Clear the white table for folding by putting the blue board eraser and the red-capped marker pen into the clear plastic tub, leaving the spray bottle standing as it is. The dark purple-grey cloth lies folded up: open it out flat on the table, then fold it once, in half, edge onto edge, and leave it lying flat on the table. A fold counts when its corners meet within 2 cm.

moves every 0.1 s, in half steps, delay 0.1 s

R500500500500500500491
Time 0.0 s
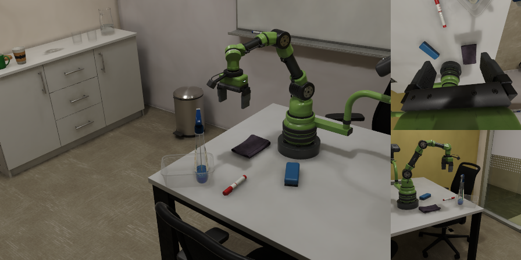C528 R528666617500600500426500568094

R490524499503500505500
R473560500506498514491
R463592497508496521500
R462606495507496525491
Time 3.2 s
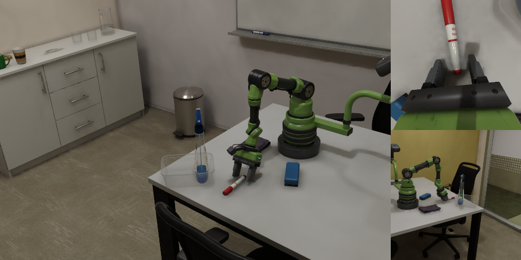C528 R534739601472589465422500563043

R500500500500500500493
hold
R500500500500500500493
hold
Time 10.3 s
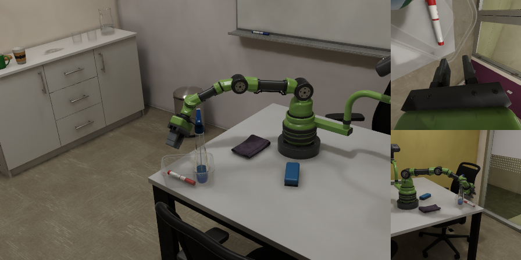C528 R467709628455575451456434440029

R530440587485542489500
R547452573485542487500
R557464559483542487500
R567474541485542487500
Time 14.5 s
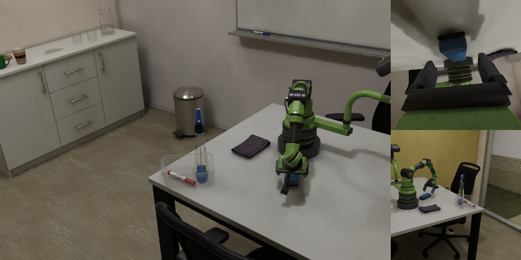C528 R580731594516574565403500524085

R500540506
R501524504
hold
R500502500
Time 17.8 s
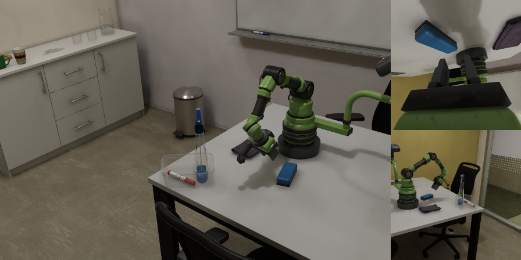C528 R561715605542582538438496578030

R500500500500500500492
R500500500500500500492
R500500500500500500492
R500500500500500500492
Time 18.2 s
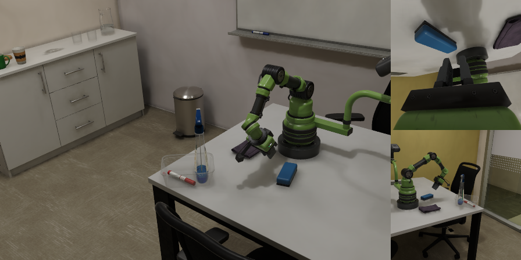C528 R561715605543582538438496578014

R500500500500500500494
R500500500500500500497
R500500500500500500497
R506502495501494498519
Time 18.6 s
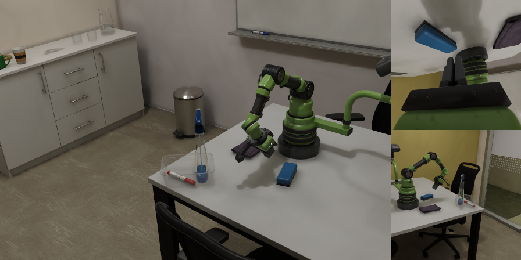C528 R561715605543582538438496578000

R515506484503482497500
R527510473504470493540
R534512464507464492523
R536512463507460490527
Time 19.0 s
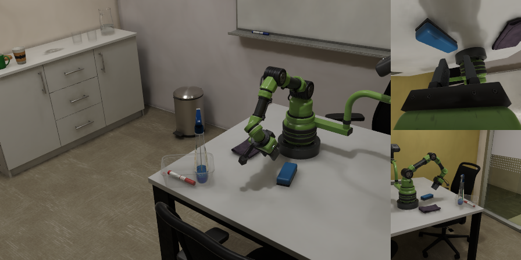C528 R564716602540580544429497571044

R536512463507460492500
R533516466505460491519
R532522470505464491500
R527536479504470493500
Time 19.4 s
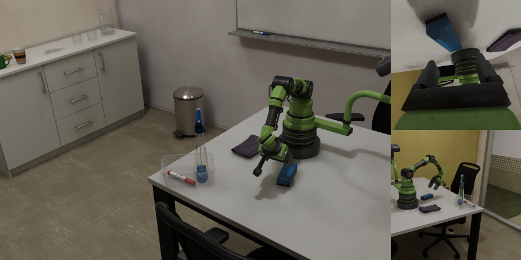C528 R570719596531576557413499549085

R521558492504482495500
R514572502
R508570507
R506560508
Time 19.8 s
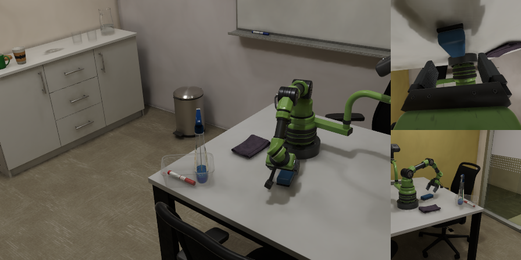C528 R573728595528574561409500542085

R504552507
R502544507
hold
hold
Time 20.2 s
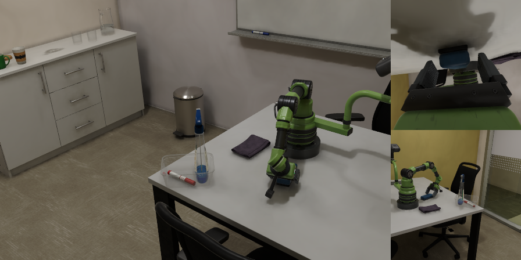C528 R574737596528574561409500542085

R500502500
hold
R500500500500500500492
hold
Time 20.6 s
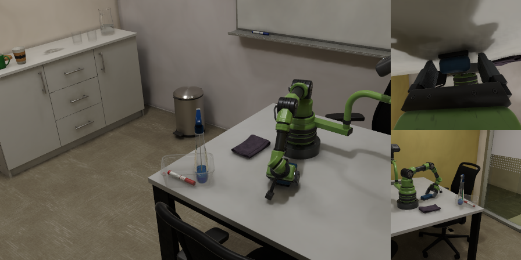C528 R574737596528574561409500542083

hold
R500500500500500500492
hold
R500500500500500500492
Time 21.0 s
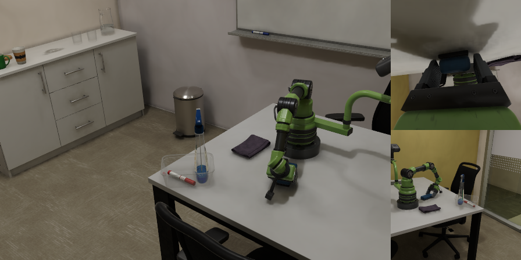C528 R574737596528574561409500542069

hold
R500500500500500500492
hold
R500500500500500500492
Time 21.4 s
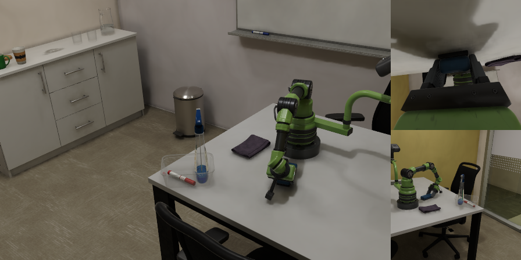C528 R574737596528574561409500542053

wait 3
R500500500500500500492
hold
hold
R489480501497512503500
R478460504494524505500
R464440510494536506500
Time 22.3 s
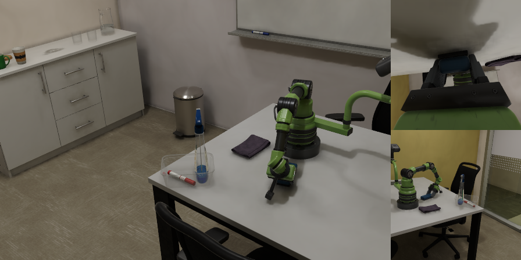C528 R573736596530575559411499545051

R458434514494540506500
R454434520496544507500
R453436525496544507500
R453440532496544507500
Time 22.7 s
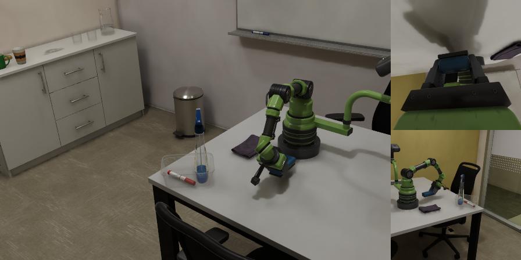C528 R566725599540579547425498566051

R452444535495544509500
R452450540495544509500
R452452542495544509500
R453456544498544508500
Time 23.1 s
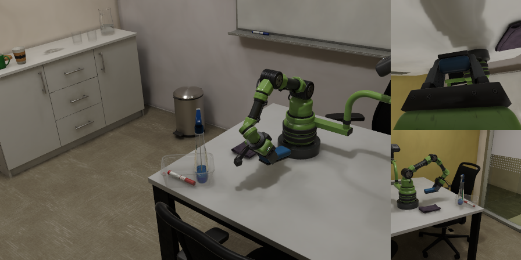C528 R556714606547583531448498585051

R453460546498544508500
R454464547498544508500
R456468549497544510500
R455472551497544510500
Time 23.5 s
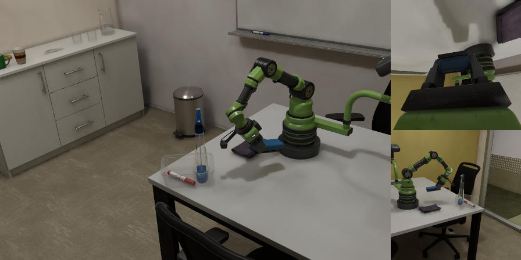C528 R549708613549585518469498595051

R455474551497546510500
R455476551497544510500
R455480551499544510500
R455482551499544510500
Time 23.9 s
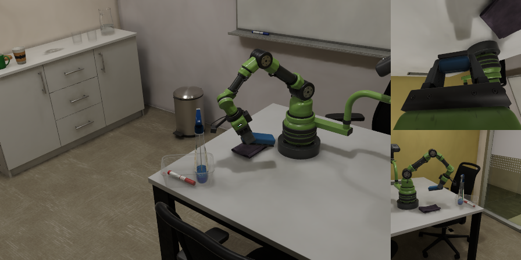C528 R541704622547588503496499600051

R456486549499544510500
R454488549497544510500
R452490548497544510500
R449490549497544510500
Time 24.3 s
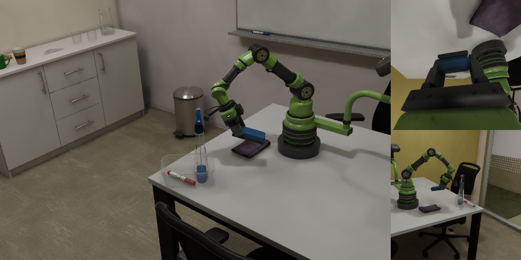C528 R533701630541591490523501597051

R450492548499544510500
R448494547499544510500
R447496544498544512500
R443498543497544511500
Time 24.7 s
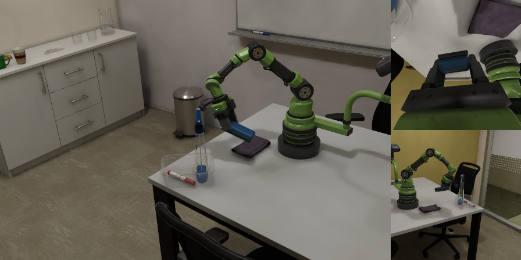C528 R523700639530593477551505586051

R441498543497544511500
R439500542497544511500
R438500540497544511500
R435502537494544513500
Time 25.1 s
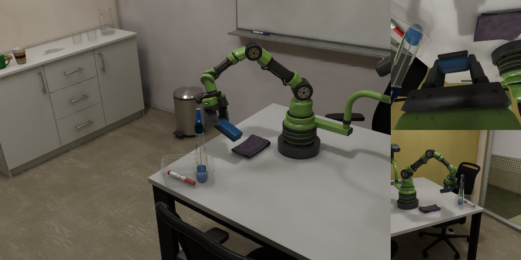C528 R514700646518594470569510572051

R433502534494544513500
R430502531492544512500
R427502526492544512500
R425504519490544512500
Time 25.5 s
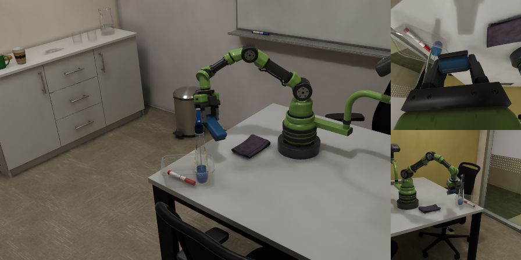C528 R502700651503593463584518551051

R423504512490544514500
R420506503488542513500
R417506491485542514500
R414508472483540514500
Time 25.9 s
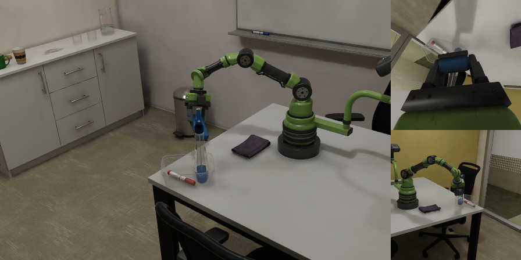C528 R489701653486590459593526526051

R413510450481538513500
R421514422481532513500
R436518401484524512500
R457520393
